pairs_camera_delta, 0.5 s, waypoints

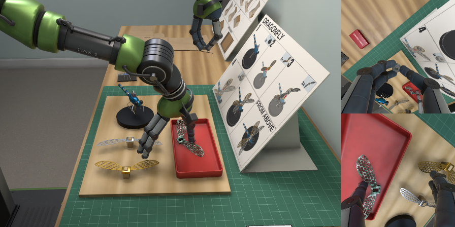R -5 78 804, -14 88 46, -82 16 -55, 126, tips 0 -75 145, 12 74 146, -12 74 146. L 108 -212 987, 0 84 55, 75 36 -55, 5, tips 0 11 144, 12 -13 146, -12 -9 145. Base. Camera 544, 0 -84 -54

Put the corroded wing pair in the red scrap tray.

R: position x=+2 y=+14 z=-19 rotation rx=-0.1 ry=+0.0 rz=+0.1 thumb thumb_x=+0 thumb_y=+1 thumb_z=+1 index index_x=+0 index_y=+0 index_z=+0 middle middle_x=+0 middle_y=+0 middle_z=+0 | L: grip=-4 thumb thumb_x=+0 thumb_y=-15 thumb_z=-7 index index_x=+0 index_y=+17 index_z=-7 middle middle_x=+0 middle_y=+9 middle_z=-4 | base forward=+0 left=+0 turn_left=+0.0
